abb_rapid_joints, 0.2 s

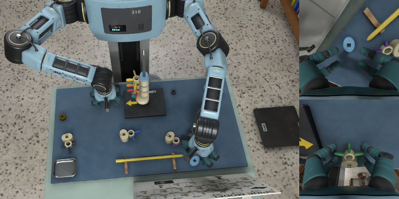R joints 106 37 -111 115 -72 78 -24, 358 -106 28, -21 -2 -98, 11 -99 0, 58, tips 19 -37 131, 19 37 131, -19 37 131, -19 -37 131. L joints 102 17 -126 41 -58 78 -121, 635 229 43, 0 0 -100, -74 -67 0, 41, tips 19 29 113, 19 -29 113, -19 -28 113, -19 28 113. Torso joints 614. Base. Camera 1106 1 1219, -53 5 -85, 8 100 1
T_ROB_R: MoveAbsJ [105.7,36.7,-111.5,115.4,-72.1,78.4,-23.6], vmax, fine, tool0;
T_ROB_R: g_MoveTo 57.6;
T_ROB_R: Set_thumb [18.6,-36.7,131.0];
T_ROB_R: Set_index [18.6,37.1,131.2];
T_ROB_R: Set_middle [-18.6,37.3,131.0];
T_ROB_R: Set_ring [-18.6,-37.1,131.0];
T_ROB_L: MoveAbsJ [101.8,17.1,-125.9,41.0,-57.6,78.2,-121.0], vmax, fine, tool0;
T_ROB_L: g_MoveTo 41.3;
T_ROB_L: Set_thumb [18.5,29.0,113.2];
T_ROB_L: Set_index [18.6,-28.5,113.0];
T_ROB_L: Set_middle [-18.6,-28.3,113.0];
T_ROB_L: Set_ring [-18.6,28.4,113.5];
Set_torso [613.9];
Set_base [0.0,0.0,0.0];

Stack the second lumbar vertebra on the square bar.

T_ROB_R: g_MoveTo 34.2;
T_ROB_R: Set_thumb [18.6,-24.7,131.0];
T_ROB_R: Set_index [18.6,25.1,131.2];
T_ROB_R: Set_middle [-18.6,25.3,131.0];
T_ROB_R: Set_ring [-18.6,-25.0,131.0];
T_ROB_L: Set_thumb [18.5,29.0,113.1];
T_ROB_L: Set_index [18.6,-28.4,113.4];
T_ROB_L: Set_middle [-18.6,-28.4,113.1];
T_ROB_L: Set_ring [-18.6,28.5,113.4];
Set_base [0.2,0.0,0.0];
